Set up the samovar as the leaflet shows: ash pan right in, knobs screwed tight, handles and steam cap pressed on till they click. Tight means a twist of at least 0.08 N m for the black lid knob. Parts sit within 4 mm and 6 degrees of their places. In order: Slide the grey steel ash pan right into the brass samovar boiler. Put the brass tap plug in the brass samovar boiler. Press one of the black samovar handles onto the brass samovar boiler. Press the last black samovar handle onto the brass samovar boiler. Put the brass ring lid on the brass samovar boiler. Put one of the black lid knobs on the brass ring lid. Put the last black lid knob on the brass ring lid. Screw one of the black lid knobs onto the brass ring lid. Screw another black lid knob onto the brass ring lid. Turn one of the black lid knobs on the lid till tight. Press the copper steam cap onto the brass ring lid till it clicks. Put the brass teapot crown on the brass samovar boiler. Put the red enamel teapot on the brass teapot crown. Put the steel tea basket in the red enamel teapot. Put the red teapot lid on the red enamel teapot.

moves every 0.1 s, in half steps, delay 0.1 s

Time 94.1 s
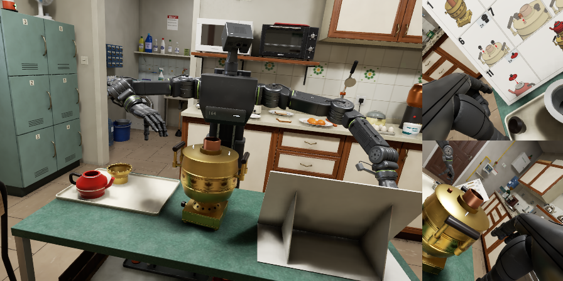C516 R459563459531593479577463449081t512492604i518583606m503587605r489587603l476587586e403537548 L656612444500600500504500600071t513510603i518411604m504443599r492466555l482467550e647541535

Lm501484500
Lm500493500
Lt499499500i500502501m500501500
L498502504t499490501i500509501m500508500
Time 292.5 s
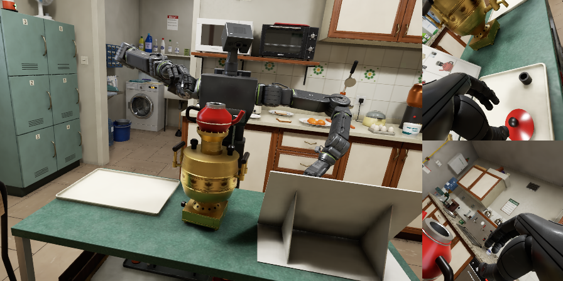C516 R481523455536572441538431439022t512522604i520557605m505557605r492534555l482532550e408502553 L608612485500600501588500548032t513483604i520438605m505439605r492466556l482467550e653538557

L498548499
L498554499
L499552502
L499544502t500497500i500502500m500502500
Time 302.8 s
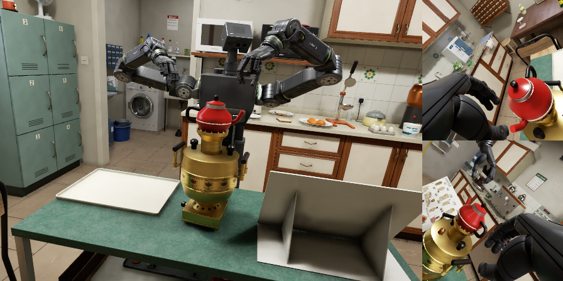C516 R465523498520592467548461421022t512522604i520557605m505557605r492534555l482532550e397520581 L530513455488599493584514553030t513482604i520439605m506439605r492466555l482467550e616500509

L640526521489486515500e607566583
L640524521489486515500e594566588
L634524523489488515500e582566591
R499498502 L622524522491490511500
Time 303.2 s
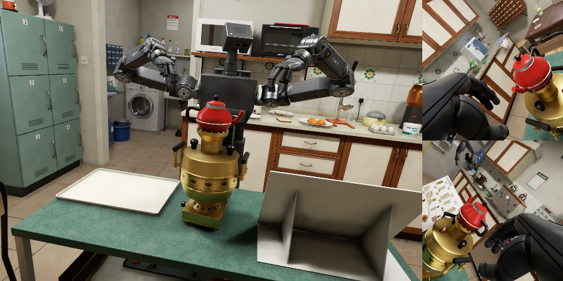C516 R465524499520593468548462421022t512522604i520557605m505557605r492534555l482532550e397520581 L557519458478596483576528559030t513482604i520439605m506439605r492466555l482467550e637512523

L607522520491492509500
L578518513495494506500
L550512507
L523504504500498500500
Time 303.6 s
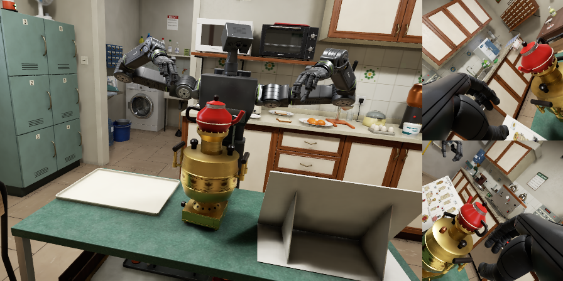C516 R465524499520593468548462421022t512522604i520557605m505557605r492534555l482532550e397520581 L576522461472593476570537561030t513482604i520439605m506439605r492466555l482467550e647523537

L510500502500498500500
hold
hold
hold
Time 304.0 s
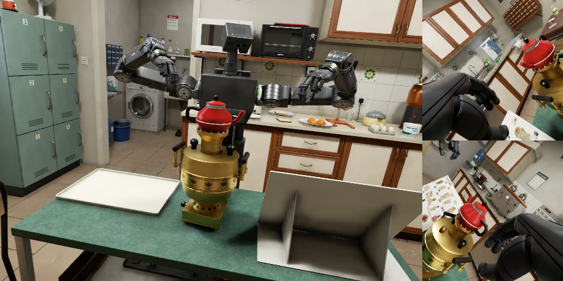C516 R465524499520593468548462421022t512522604i520557605m505557605r492534555l482532550e397520581 L579523461472593476569537562030t513482604i520439605m506439605r492466555l482467550e648524539

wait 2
L497498503
hold
L497498503
hold
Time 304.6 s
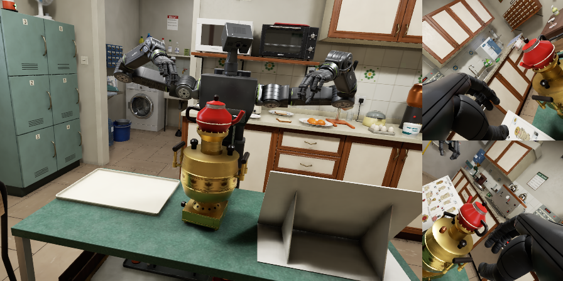C516 R465524499520593468548462421022t512522604i520557605m505557605r492534555l482532550e397520581 L579523461472593476569537562030t513482604i520439605m506439605r492466555l482467550e648524538

L499498502
hold
hold
hold
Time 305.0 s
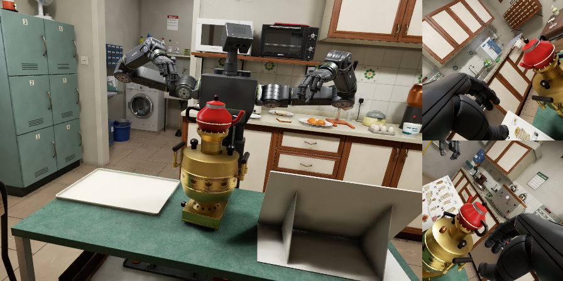C516 R465524499520593468548462421022t512522604i520557605m505557605r492534555l482532550e397520581 L579523461472593476569537562030t513482604i520439605m506439605r492466555l482467550e648524538

hold
hold
hold
hold
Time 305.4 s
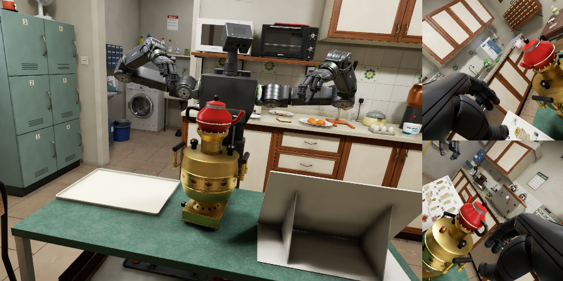C516 R465524499520593468548462421022t512522604i520557605m505557605r492534555l482532550e397520581 L579523461472593476569537562030t513482604i520439605m506439605r492466555l482467550e648524538

done
